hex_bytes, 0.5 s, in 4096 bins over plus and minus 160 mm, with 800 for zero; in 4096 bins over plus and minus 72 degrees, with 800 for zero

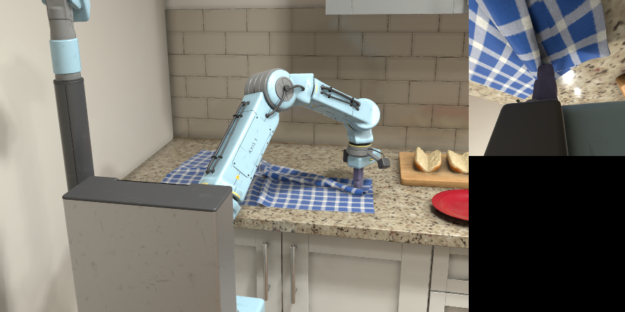R 325 601 1526, 0 100 -1, 71 1 70, 0. Base. Camera 1541, -1 32 95, 100 3 0

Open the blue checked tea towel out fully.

78573180F800800800FFF800800800
